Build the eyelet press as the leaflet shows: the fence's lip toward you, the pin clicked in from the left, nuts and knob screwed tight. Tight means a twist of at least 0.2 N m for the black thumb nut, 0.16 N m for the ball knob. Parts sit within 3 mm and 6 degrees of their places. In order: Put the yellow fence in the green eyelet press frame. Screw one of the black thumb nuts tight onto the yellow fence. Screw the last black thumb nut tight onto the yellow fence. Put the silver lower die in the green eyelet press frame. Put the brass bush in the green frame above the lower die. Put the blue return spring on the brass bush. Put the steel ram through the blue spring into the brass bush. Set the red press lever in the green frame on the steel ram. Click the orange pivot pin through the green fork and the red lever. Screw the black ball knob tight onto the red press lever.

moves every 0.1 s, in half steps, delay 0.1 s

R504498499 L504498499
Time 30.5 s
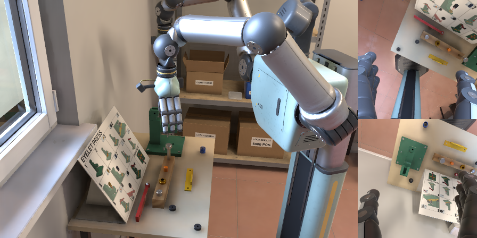C528 R487628614499600500528500404126t500425645i523574647m500574647r477574647e557555642 L491637511501600499472501596126t500576645i523426647m500426647r477426647e551554462

L512496490500498500500
L526494476500494500500
L544490456501490502500
L559488437501488502500
L571486428500486500500
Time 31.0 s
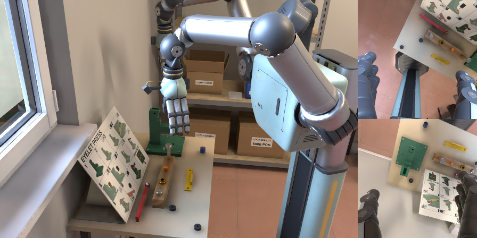C528 R487628614500600500528500404126t500425645i523574647m500574647r477574647e557555642 L500635502500600500466500594126t500576645i523426647m500426647r477426647e557552450

L572486425500484500500e563484428
L573484427500482500500e573482436
L572484432500484500500e569492437
L560488441500486500500e555500445
R501498498 L544492456499490498500e538502464
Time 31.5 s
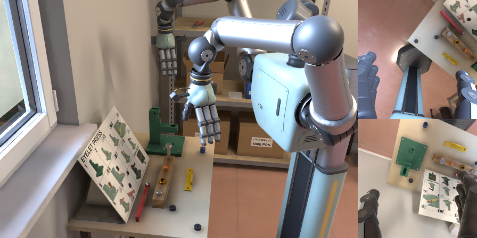C528 R487628614499600500528500404126t500425645i523574647m500574647r477574647e557555642 L518631483499600500452500588126t500576645i523426647m500426647r477426647e575550431

L526494474
L510498491499498498500
hold
hold
L504498499
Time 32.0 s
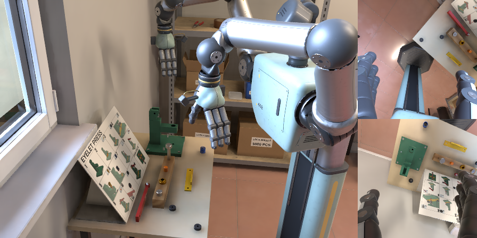C528 R487629614500600500528500404126t500425645i523574647m500574647r477574647e557555642 L521631480500600500450500587126t500576645i523426647m500426647r477426647e578550428

hold
L503498497
L505498496
L505498496
hold
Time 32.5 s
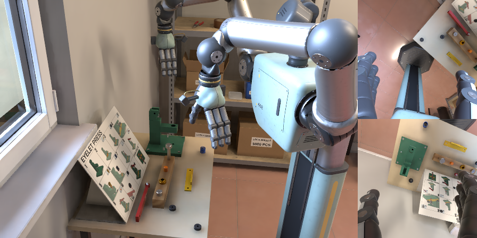C528 R487628614499600500528500404126t500425645i523574647m500574647r477574647e557555642 L522631480500600500450500587126t500576645i523426647m500426647r477426647e578550428

hold
R504496499 L504496499
R504486499e498488499 L504486499e500488500
R504472499e498472499 L503472497e499474498
R503458497e498460499 L503460497e498462501
R503450497e498454494 L504452499e501456502
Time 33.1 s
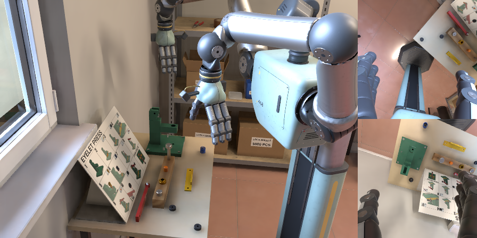C528 R487623614499600500528500404126t500425645i523574647m500574647r477574647e557549642 L522625479500600500450500587126t500576645i523426647m500426647r477426647e579545428

R502446499e498452494 L502448499e501454504
R502450499e497456497 L502452499e499456502
R502456499e498458499 L504456499e498458501
R504460499e498460499 L504460499e498460499
R504458499e498460499 L504460499e498462499
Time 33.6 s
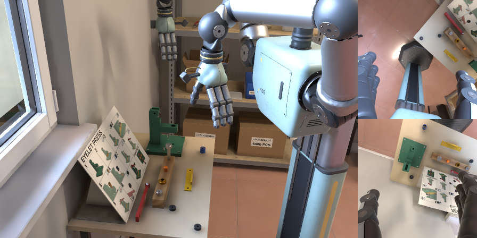C528 R487610614500600500528500404126t500425645i523574647m500574647r477574647e557537641 L522612480500600500450500587126t500576645i523426647m500426647r477426647e579533428

R503458497e498460499 L504460499e498460501
R503458497e496460499 L504460499e498460501
R504460499e496460499 L503460497e498460501
R502466499e496462501 L501466498e495462497
R502478499e495472504 L502478499e493472496
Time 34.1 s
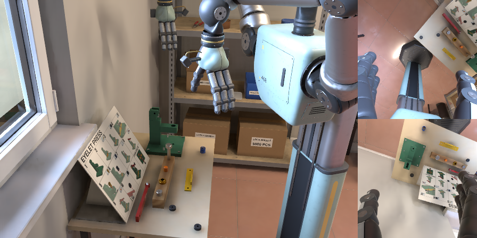C528 R487600614499600500528500404126t500425645i523574647m500574647r477574647e557526641 L522602479500600500450500587126t500576645i523426647m500426647r477426647e579522428

hold
hold
hold
hold
hold
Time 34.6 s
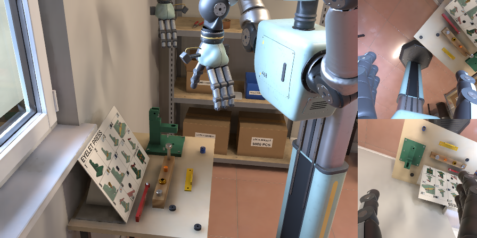C528 R487599614499600500528500404126t500425645i523574647m500574647r477574647e557525642 L522601480500600500450500587126t500576645i523426647m500426647r477426647e578520428

hold
R504500501
R505504505498500501500
R507508509496502501500
R508512514494502500500
R509518518492502500500
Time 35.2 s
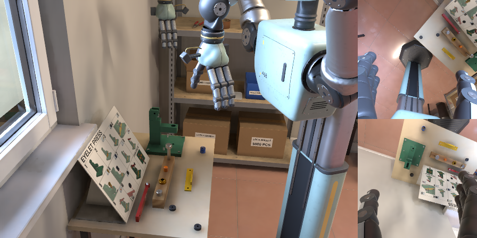C528 R487601615499600498527498404126t500425645i523574647m500574647r477574647e558528645 L522601480500600500450500587126t500576645i523426647m500426647r477426647e578520428

R510524520492502500500
R512530521489502499500
R512536520487502499500
R513544517487502498500
R514552513485502498500
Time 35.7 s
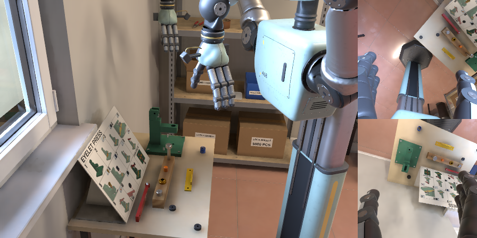C528 R489609621500599487525488404126t500425645i523574647m500574647r477574647e561539655 L522601480500600500450500587126t500576645i523426647m500426647r477426647e578520428

R514560504482500497500 L503500497
R515568496482498497500e495574541
R515572485482496495500e490580538
R511578472479496493500e482586532
R511582459479496493500e476590526
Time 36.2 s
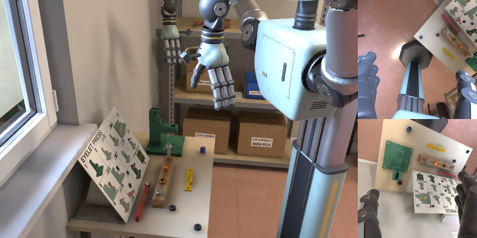C528 R492628620504595470526470408126t500425645i523574647m500574647r477574647e560559666 L522601480500600500450500587126t500576645i523426647m500426647r477426647e578521428

R511584445479494491500e470592519
R513586430478490490500e460596511
R514584417480488489500e451594502
R516580404481486491500e443594489
R521576392483484490500e441592482
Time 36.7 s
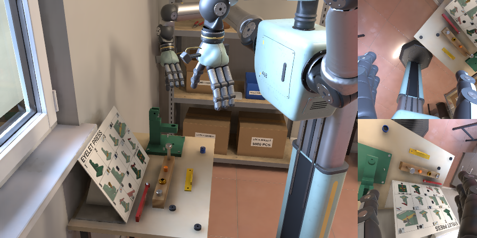C528 R495652602516586452529449419126t500425645i523574647m500574647r477574647e548585668 L522601480500600500450500587126t500576645i523426647m500426647r477426647e579520428

R525568383485480490500e431584470
R532564379488476489500e425578457
R534550378492474494500e421564448
R542546378495472495500e420554439
R550540382497468497500e418542430
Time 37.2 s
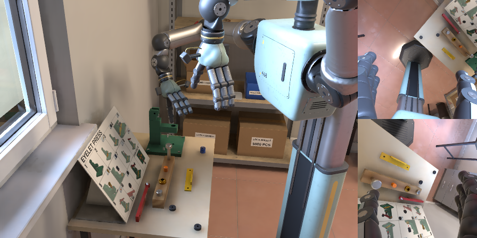C528 R503669569535578448540437433126t500425645i523574647m500574647r477574647e528605656 L521601479500600500450500587126t500576645i523426647m500426647r477426647e579520428

R552534392499466498500e417530422
R556532403502466501500e420520415
R556530418507466504500e425506411
R555528430510466507500e430496408
R551528444511464509500e435486404
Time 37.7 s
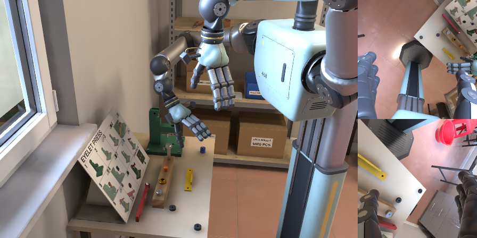C528 R517679543549579465560439447126t500425645i523574647m500574647r477574647e506609632 L522601479500600500450501587126t500576645i523426647m500426647r477426647e579520428

R543528463513466511500e445476408
R538528474516466514500e450468406
R528528488517468516500e460466412
R518526499518470518500e467460414
R510524507518472518500e475456418
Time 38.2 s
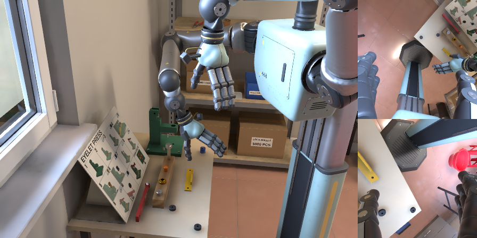C528 R527688535547588493581454462126t500425645i523574647m500574647r477574647e494600607 L522601479500600500450500587126t500576645i523426647m500426647r477426647e579520428

R500522515518474520500e478454417
R491520521518478520500e484452423
R486516525516480520500e492456434
R480510526516480518500e495458439
R476508526516482518500e498464442
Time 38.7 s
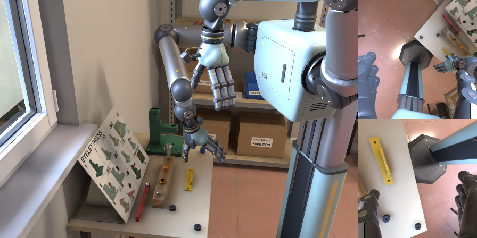C528 R525694540529594516594475476126t500425645i523574647m500574647r477574647e490588588 L522601479500600500450500587126t500576645i523426647m500426647r477426647e578520428

R474506526513486517500e504466449
R476502524513488515500e503468458
R479500521510490514500e504476463
R480498516510492512500e503478468
R484498515507494509500e504484478
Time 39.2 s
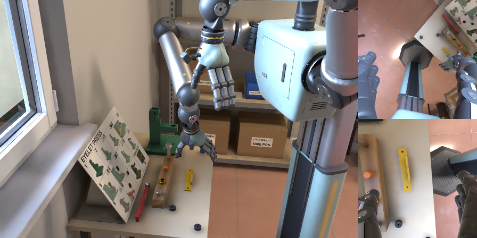C528 R518696547513594530599491486126t500425645i523574647m500574647r477574647e491580577 L522601479500600500450500587126t500576645i523426647m500426647r477426647e579520428

R490498509504496505500e502486487
R495498505503496503500e501492489
hold
hold
R502500501
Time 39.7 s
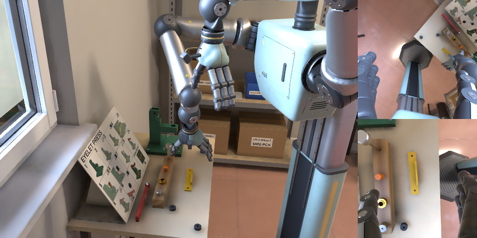C528 R515695549508594534599495489126t500425645i523574647m500574647r477574647e491578575 L522601479500600500450500587126t500576645i523426647m500426647r477426647e579520428

hold
hold
R504498501
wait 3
Ri500502499r500502499
Ri500511495r500511495
Ri500517491r500517491
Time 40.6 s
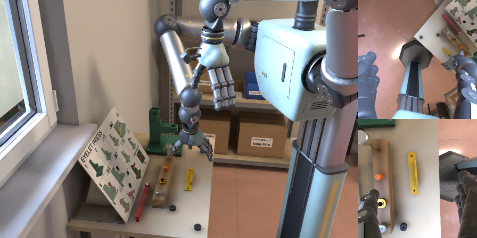C528 R516695549508594534599495489126t500425645i523574646m500574647r477574646e491578574 L522601479500600500450500587126t500576645i523426647m500426647r477426647e579520428

Ri500522487r500522487
Ri500515491r500515491
Ri500512492r500512492
Ri500508493r500508493
hold
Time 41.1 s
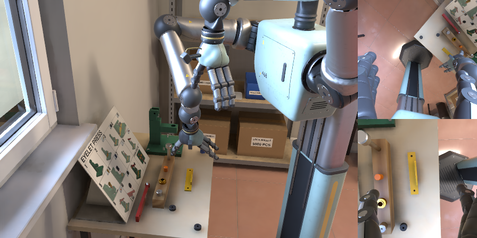C528 R516695549508594534599495489126t500424645i523599633m500574647r477599633e491578574 L522601479500600500450500587126t500576645i523426647m500426647r477426647e579520428

hold
R502508501t500504500m500496500
R502522501t500507500m500493500
R501544502t500510500m500490500
R501564502498500501500t500511500m500490500
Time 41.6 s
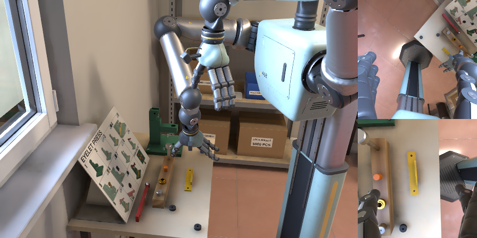C528 R516699549509594534599495489122t500429645i523598633m500568647r477598633e491583573 L522601479500600500450500587126t500576645i523426647m500426647r477426647e579520428

R501574502t500510500m500489500e499568496
R502576501t500508500m500489500e502578499
R502564501t500506499m500489499e504568505
R502544501t500506499m500489499e504554513
R502524501t500506500m500489500e503538512
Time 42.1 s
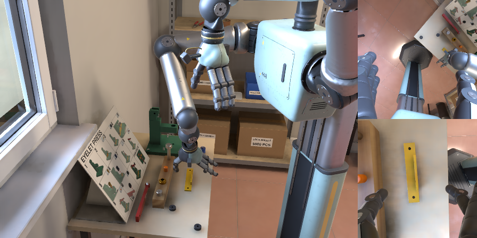C528 R515718549509594533599495489093t500441645i523598633m500552647r477598633e492601574 L522601479500600500450500587126t500576645i523426647m500426647r477426647e579520428

R502508501t500507500m500489500
Rt500508500m500488501
Rt500509500m500488500
Rt500509500m500488500
Rt500509500m500488500
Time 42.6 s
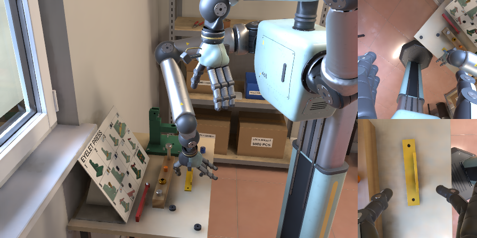C528 R516720549508594533599495489068t500451645i523598633m500536647r477598633e492603575 L522601479500600500450500587126t500576645i523426647m500426647r477426647e579520428

Rt500509500m500488500
Rt500509500m500488500
Rt500510500m500495500
Rt500511500m500494500
Rt500512500m500496500
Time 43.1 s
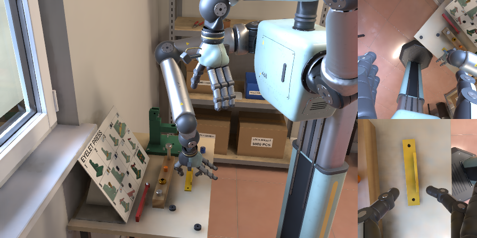C528 R515720549508594533599495489041t500463645i523598633m500521647r477598633e492602575 L522601479500600500450500587126t500576645i523426647m500426647r477426647e579520428

Rt500512500
Rt500513500
Rt500505498i500504497m500492497r500504497
Rt500502500i500504496m500499500r500504496
R502502501t500503500i500504496m500501500r500504496
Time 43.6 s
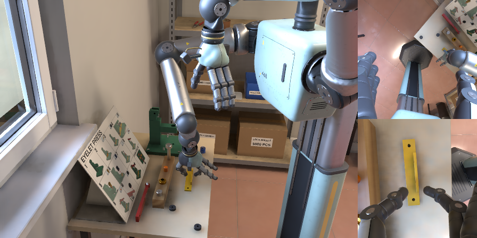C528 R515720549508594533599495489021t500477645i523599632m500515646r477599632e492602575 L522601479500600500450500587126t500576645i523426647m500426647r477426647e579520428

R502512499t500503500i500502498m500499500r500502498
R502522499500502500500t500510497i500497502m500487495r500497502
R502528499t500502500i500501499m500501501r500501499
R504528499t500501500m500504501
R504524499498500501500
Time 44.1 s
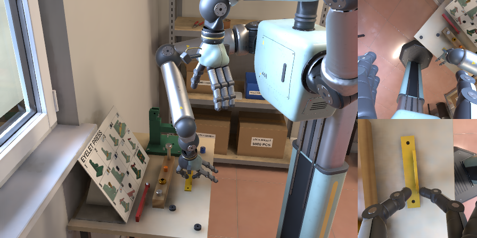C528 R516725549509594533599495488011t500482644i523601631m500511645r477601631e493607573 L522601479500600500450500587126t500576645i523426647m500426647r477426647e579520428

R502518501e505524509
R502508501
hold
hold
hold
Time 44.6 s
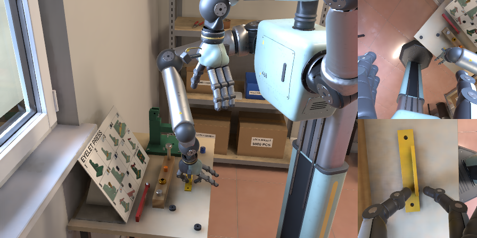C528 R516729549508594532599495488019t500481645i523602629m500517646r477602629e494610574 L522601479500600500450500587126t500576645i523426647m500426647r477426647e579520428

Rt500502500m500498500
R501500502t500504500m500496500
hold
Rt500504500m500496500
Rt500504500m500496500
Rt500504500m500496500
Rt500504500m500496500
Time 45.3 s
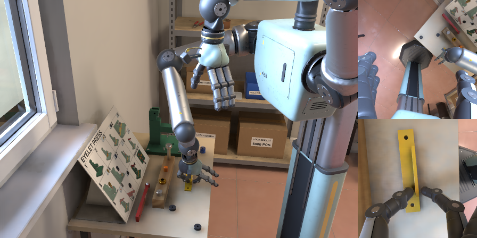C528 R516729549508594532599495488008t500486644i523602629m500512646r477602629e494610574 L522601479500600500450500587126t500576645i523426647m500426647r477426647e579520428

Rt500504500m500495500
Rt500504500
Rt500502499m500496498
Rt500511495i500497503m500482491r500497503
Rt500520489i500495504m500470481r500495504
Rt500524486i500494505m500465476r500494505
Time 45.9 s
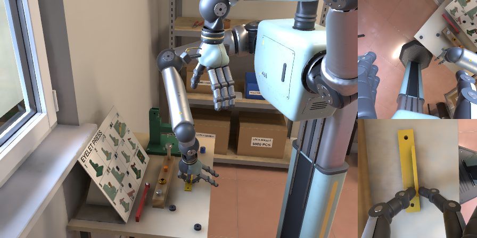C528 R516729549509594532599495488000t500489644i523601631m500507646r477601631e494610574 L522601479500600500450500587126t500576645i523426647m500426647r477426647e579520428

Ri500494505r500494505
Ri500494505r500494505
Ri500493505r500493505
Ri500493505r500493505
R502492501i500493504r500493504
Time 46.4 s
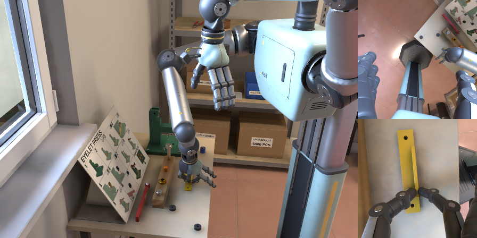C528 R516729549509594532599495488000t500490644i523591638m500507646r477591638e494610574 L522601479500600500450500587126t500576645i523426647m500426647r477426647e579520428

R502478501i500493504r500493504
R500468500i500493504r500493504
R502466499i500493504r500493504
R502470499i500493504r500493504
R502482501
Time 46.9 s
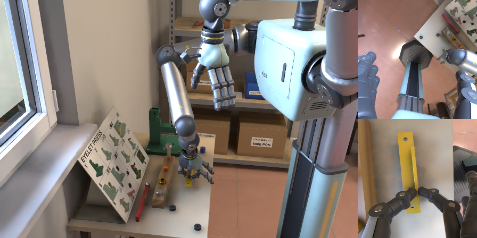C528 R516722549508594532599495488000t500490644i523582644m500507646r477582644e492606576 L522601479500600500450500587126t500576645i523426647m500426647r477426647e579520428

hold
hold
R499492519502502499500
R497484540
R493474564
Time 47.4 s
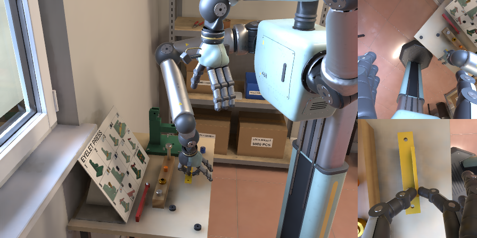C528 R515720553509594533599495487000t500490644i523579645m500507646r477579645e492604580 L522601479500600500450500587126t500576645i523426647m500426647r477426647e579520428

R493466585502502499500e493462577
R493462593e497456584
R493466593501502498500
R491476594503502497500
R491486598504502499500
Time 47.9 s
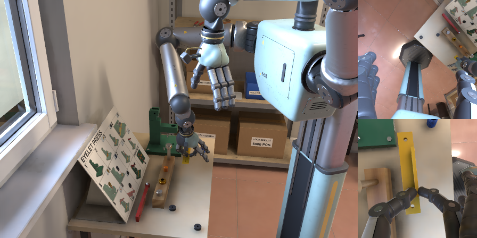C528 R513711577511594534599494485000t500490644i523579645m500507646r477579645e492594604 L522601479500600500450500587126t500576645i523426647m500426647r477426647e579520428

R493498600504502499500e526498590
R494510597e533510593
R491516598504502499500e541520592
R487518593e542518584
R472514579e533504559
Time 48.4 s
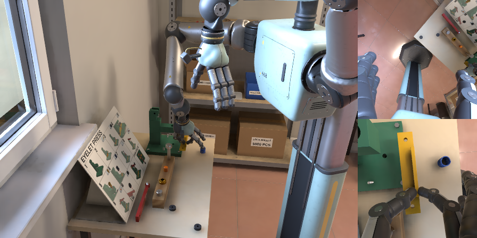C528 R510714604512593536598493483000t500490644i523579645m500507646r477579645e502596629 L522601480500600500450500587126t500576645i523426647m500426647r477426647e579520428

R458510556502500499500e523506537
R445504534e514510521
R443500518e504506505
R442496508e493500490
R443496506e489500482
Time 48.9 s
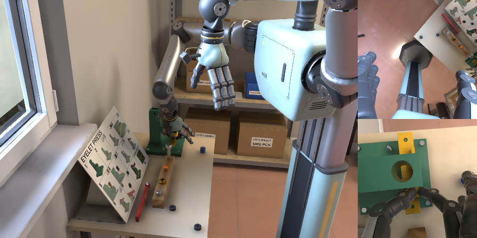C528 R495716614513592536598493483000t500490644i523579645m500507646r477579645e505597634 L521601479500600500450500587126t500576645i523426647m500426647r477426647e579521428

R459506503501500502500e488504480
R480514502
R494510500
hold
hold
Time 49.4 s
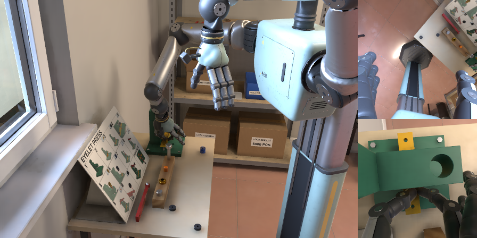C528 R489718615512592536598493483000t500490644i523579645m500507646r477579645e504598632 L522601480500600500450500587126t500576645i523426647m500426647r477426647e579520428

R502496499
hold
hold
hold
R501496498
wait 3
R501504498502502499500
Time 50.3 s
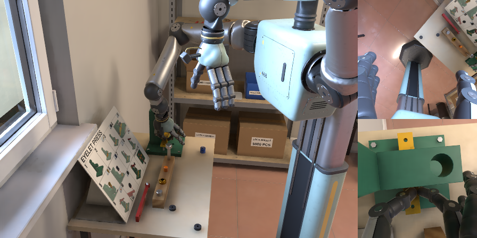C528 R488718615512592536598494483000t500490644i523579645m500507646r477579645e504598632 L522601479500600500450500587126t500576645i523426647m500426647r477426647e579520428

R501510498503502497500
R501506498
hold
R502498499
hold
hold
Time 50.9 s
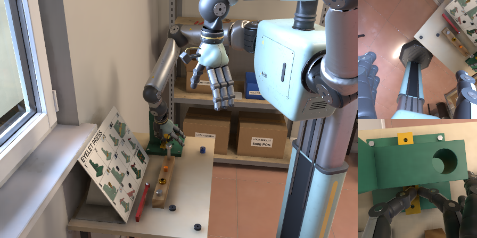C528 R488720614514592537598492482000t500490644i523579645m500507646r477579645e503600630 L522601479500600500450500587126t500576645i523426647m500426647r477426647e579520428

hold
R502498499
R502500499
hold
R502500499
R502502499
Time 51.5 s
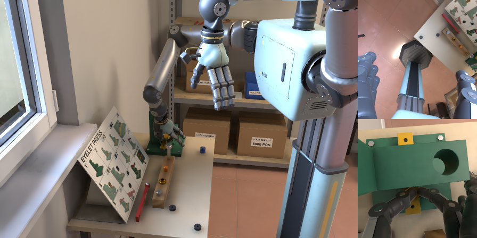C528 R488720615514592537598492482000t500490644i523579645m500507646r477579645e503600629 L522601479500600500450500587126t500576645i523426647m500426647r477426647e579520428

R502502499
R504502499
R504502499
R502502499
hold
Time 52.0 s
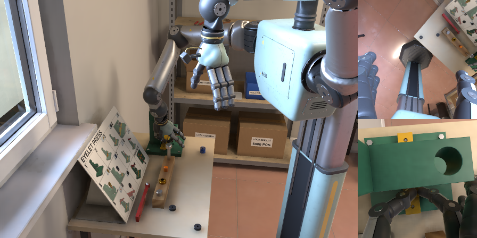C528 R488722615514592537598493482000t500490644i523579645m500507646r477579645e502601629 L522601479500600500450500587126t500576645i523426647m500426647r477426647e579520428

hold
hold
R501504498
R501512498502500499500e497516490
R501512498e500522494
R501508498e504518501
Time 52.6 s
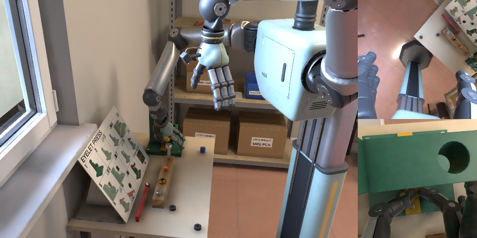C528 R488724615514591538598492482000t500490644i523579645m500507646r477579645e502603628 L522601479500600500450500587126t500576645i523426647m500426647r477426647e579521428

Re502508499
R502500499
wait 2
Rt500517492m500472484
Rt500506498m500490496
Rt500499500m500500501
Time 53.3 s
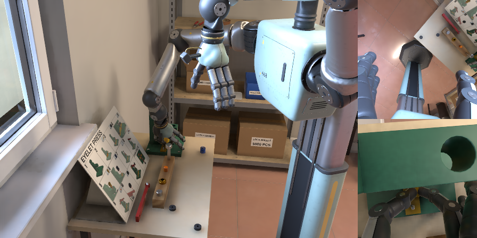C528 R488725614514591538598492482002t500489644i523579645m500509647r477579645e503604628 L522601479500600500450500587126t500576645i523426647m500426647r477426647e579520428

Rm500501500
Rt500499499
Rm500500499
Rt500497500m500502499
Rt500493500i500508496m500507499r500508496
Rt500491501i500514492m500509500r500514492
Rt500490501i500514492m500506500r500514492
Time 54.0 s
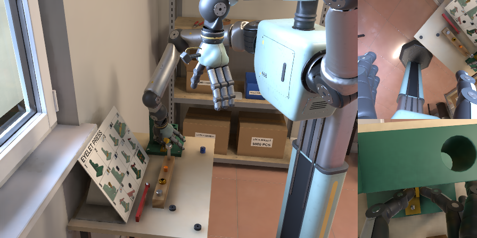C528 R488725615514591538598492482012t500485643i523584642m500515646r477584642e503605628 L522601479500600500450500587126t500576645i523426647m500426647r477426647e579520428

Rt500491502i500512492m500503501r500512492
Rt500492502i500510492r500510492
Rt500493502i500508493r500508493
Ri500507494r500507494
Ri500505496r500505496
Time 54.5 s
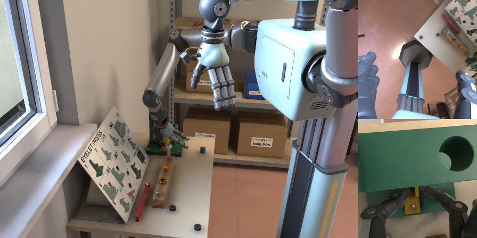C528 R488725614514591538598492482022t500478644i523600631m500518647r477600631e503604628 L522601479500600500450500587126t500576645i523426647m500426647r477426647e578520428

R501498498t500492501m500503500
R497484490t500487501m500507500
R493466477t500485500m500509500
R495446460t500495500
R496432443t500501500
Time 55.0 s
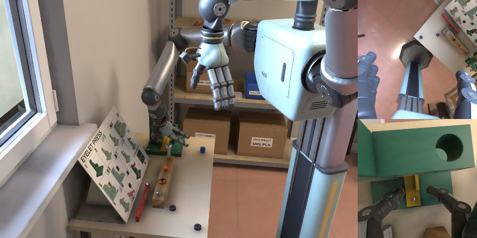C528 R487718610514592538598492482042t500466645i523603629m500525647r477603629e502601627 L521601480500600500450501587126t500576645i523426647m500426647r477426647e578520428

R501426431499500498500t500505500m500502500e478460467
R503424422498498499500e472442454
R503424424492492494500e479442462
R503422424484484488500e490450480
R505426422475472484500
